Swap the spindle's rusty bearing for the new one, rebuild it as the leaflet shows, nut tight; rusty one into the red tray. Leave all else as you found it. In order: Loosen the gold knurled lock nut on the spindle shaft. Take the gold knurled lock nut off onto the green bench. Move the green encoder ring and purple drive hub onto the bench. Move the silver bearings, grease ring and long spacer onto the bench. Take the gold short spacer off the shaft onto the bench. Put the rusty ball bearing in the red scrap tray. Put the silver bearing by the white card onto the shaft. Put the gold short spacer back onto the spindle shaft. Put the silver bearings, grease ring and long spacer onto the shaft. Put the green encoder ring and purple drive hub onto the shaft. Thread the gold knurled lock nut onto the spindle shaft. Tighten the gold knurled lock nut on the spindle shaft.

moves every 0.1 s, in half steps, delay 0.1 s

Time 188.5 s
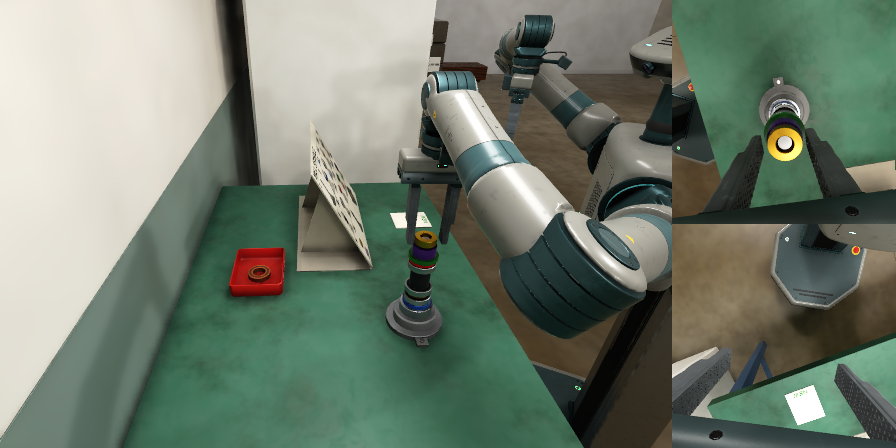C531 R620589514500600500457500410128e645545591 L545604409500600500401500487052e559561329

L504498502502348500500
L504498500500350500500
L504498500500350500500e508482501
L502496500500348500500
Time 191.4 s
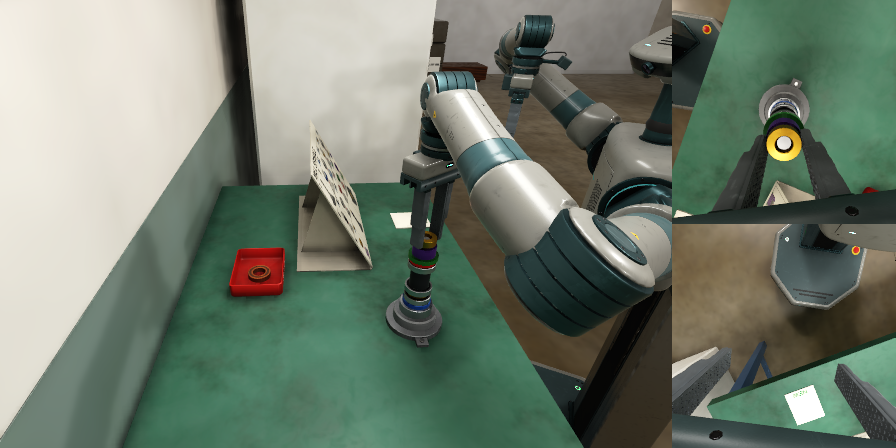C531 R619589514500600500457500410128e645545591 L544604409500600500414500449041e560559329

L504498502500652502500e492512505
L506498502500652502500
L506498502500652502500
L506498502500652502500
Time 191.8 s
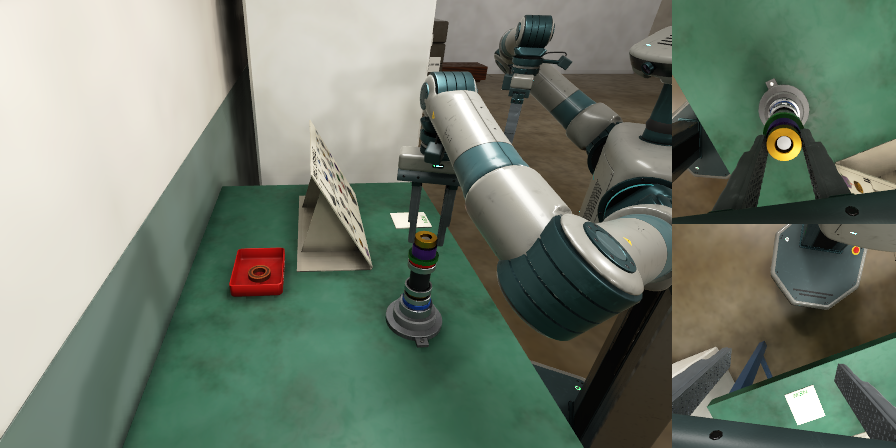C531 R620589514500600500457500410128e645545591 L545604409500600500405500531041e559561329

L506498502500652500500e490516505
L506498502500652500500
L506498502500652500500
L506500502500652500500e492514505
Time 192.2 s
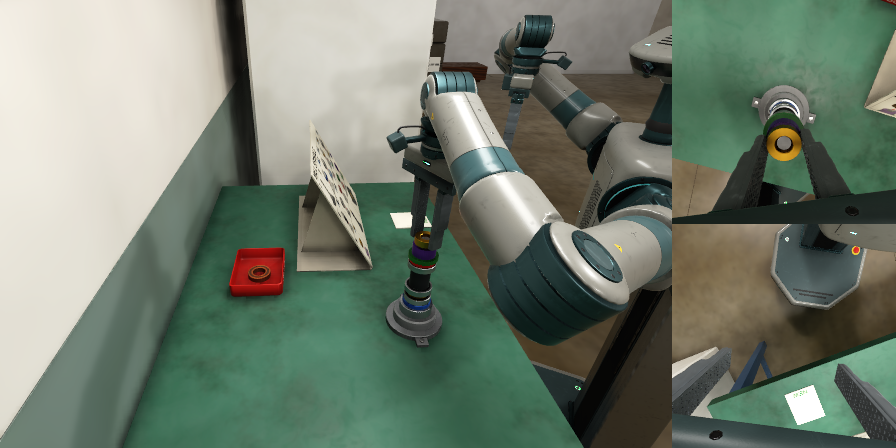C531 R620589514500600500457500410128e645545591 L544604409500600500461500592041e557564330

L506500502500652500500
L506500502500650500500
L506500502498650500500
L506500502498646500500e489514507
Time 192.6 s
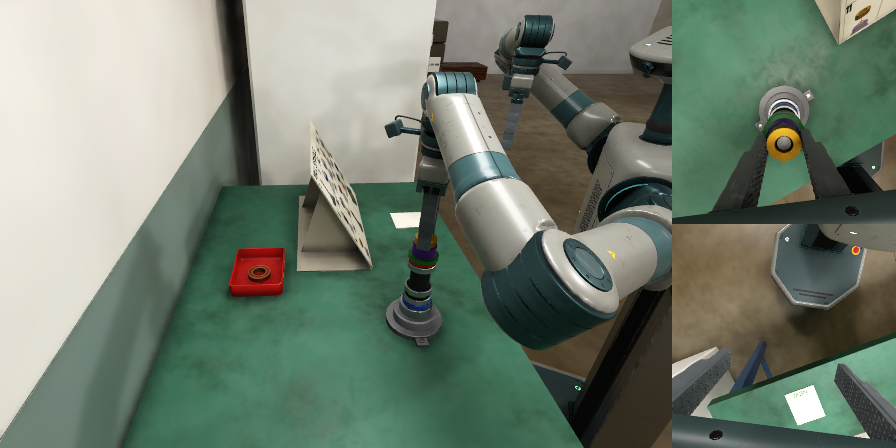C531 R620589514500600500457500410128e645545591 L544604409499600500544500590041e556566331

L506500500498610500500
hold
L506500500500524500500
hold
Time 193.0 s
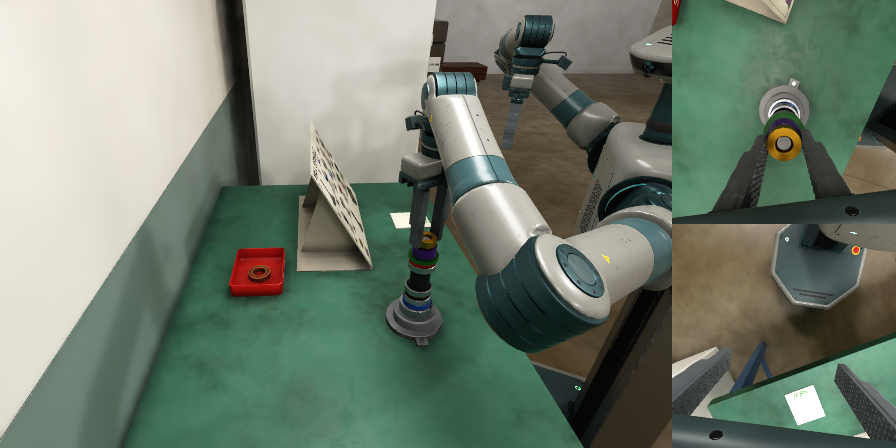C531 R620589514500600500457500410128e645545591 L544604409499600500586500552041e555568331

hold
hold
L506500502500464500514
L506498502500426500511
